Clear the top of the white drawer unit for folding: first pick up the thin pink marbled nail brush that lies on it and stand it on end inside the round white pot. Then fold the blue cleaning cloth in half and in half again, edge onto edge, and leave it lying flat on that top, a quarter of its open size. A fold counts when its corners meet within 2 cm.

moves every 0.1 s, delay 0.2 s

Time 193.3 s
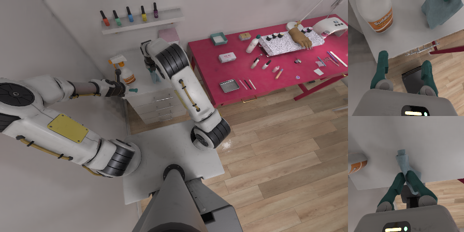C569 R463658393493598520593500536003e497571319 L431655356519581555594500467072e412554276

hold
hold
hold
hold
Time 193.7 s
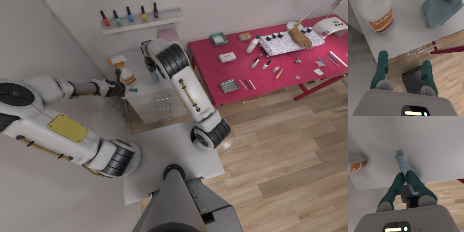C569 R463658393493598520593500536003e497571320 L431655356519581555594500467072e412554276

hold
hold
hold
hold
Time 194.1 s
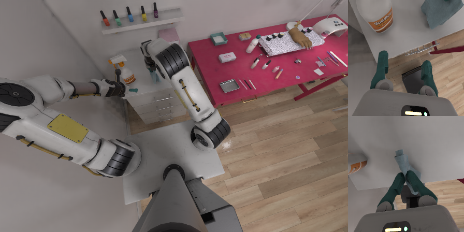C569 R463658393493598520593500536003e497571320 L431655356519581555594500467072e412554276

hold
hold
hold
hold
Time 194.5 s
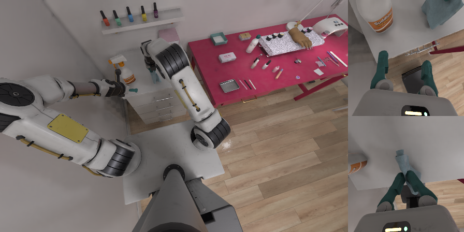C569 R463658393493598520593500536003e497571320 L431655356519581555594500467072e412554276

hold
hold
hold
hold
hold
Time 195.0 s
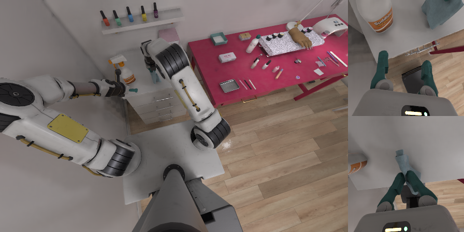C569 R463658393493598520593500536003e497571320 L431655356519581555594500467072e412554276

hold
hold
hold
hold
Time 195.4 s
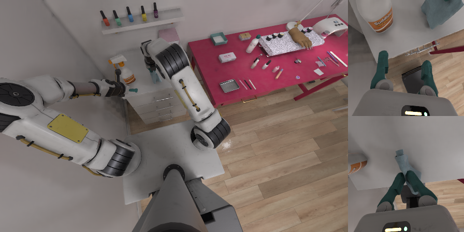C569 R463658393493598520593500536003e497571320 L431655356519581555594500467072e412554276

hold
hold
hold
hold
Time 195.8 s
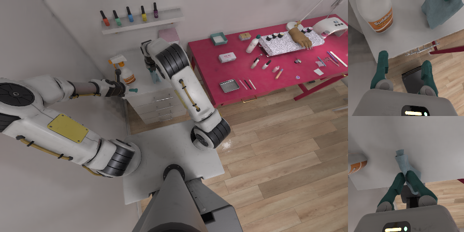C569 R463658393493598520593500536003e497571320 L431655356519581555594500467072e412554276

hold
hold
hold
hold
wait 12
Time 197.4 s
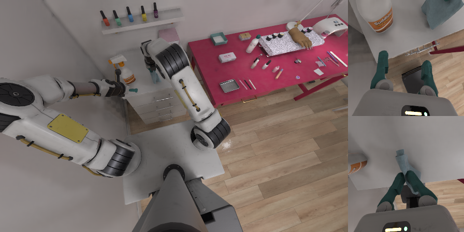C569 R463658393493598520593500536003e497571320 L431655356519581555594500467072e412554276

hold
hold
hold
hold
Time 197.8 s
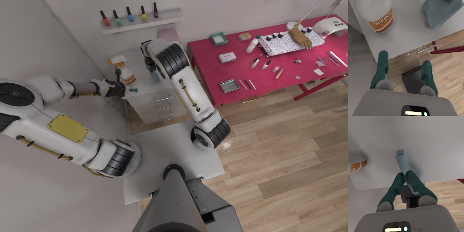C569 R463658393493598520593500536003e497571320 L431655356519581555594500467072e412554276

hold
hold
hold
hold
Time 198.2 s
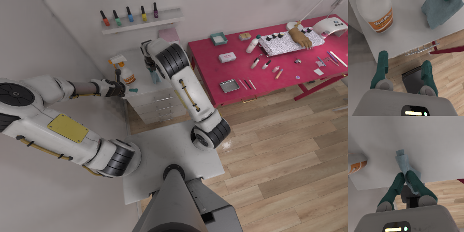C569 R463658393493598520593500536003e497571320 L431655356519581555594500467072e412554276

hold
hold
hold
hold
hold
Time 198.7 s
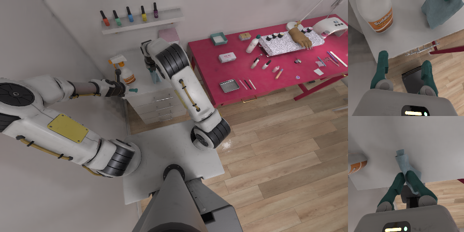C569 R463658393493598520593500536003e497571320 L431655356519581555594500467072e412554276

hold
hold
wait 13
R504499500497501507500
R507500500495502513500
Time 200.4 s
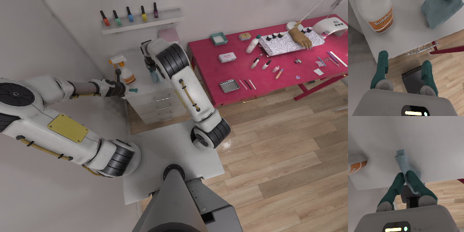C569 R463658393493598520593500536003e497571320 L431655356519581555594500467072e412554276

R510500501494502517500
R511500501494502519500
R512500502494503520500
R513502502493503520500
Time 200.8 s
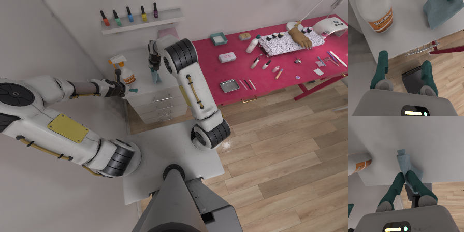C569 R465658393477596514593518533003e504569323 L431655356519581555594500466072e412554276

R514503503493503520500
R516504504494502520500
R518505505495502519500
R520506505495502518500
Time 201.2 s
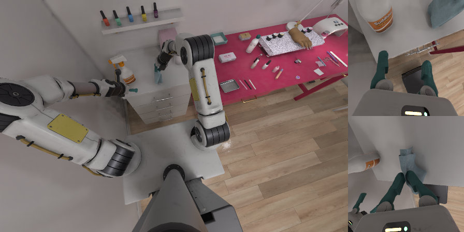C569 R470660395453588507586544526003e517569329 L431655356519581555594500466072e412554275

R521508505496502515500
R521509505497501512500
R521510505498500508500
R521512504499500506500
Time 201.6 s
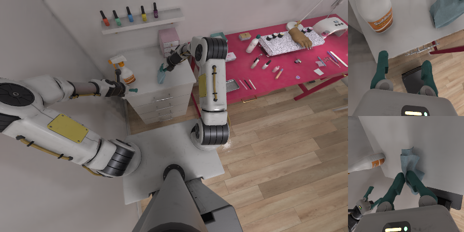C569 R478663397434575503574564521003e530574335 L431655356519581555594500466072e412554275

R521514505499500504500
R522515506499500503500e516520507
R521515506e518519506
R521515505500501501500e518518505
